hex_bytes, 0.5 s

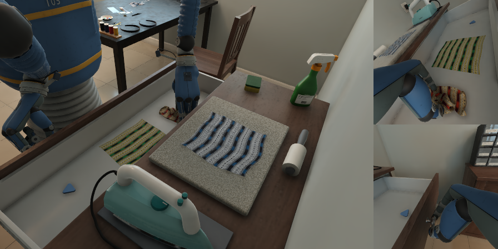R -456 687 587, 43 85 -32, -59 -1 -81, 12, tips 25 41 199, 32 86 200, 11 72 101, -19 69 90. L 25 702 895, -1 100 7, -19 -7 98, 36, tips 27 -31 198, 27 -115 199, 11 -70 119, -18 -65 107. Camera 730, 5 65 76, 100 -8 0

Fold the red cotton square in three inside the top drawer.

8027FB7FE800800800FFD80080080080080080080080080080080080081284E81A8547FE789AA77FD8638047FA769801800800800800800800
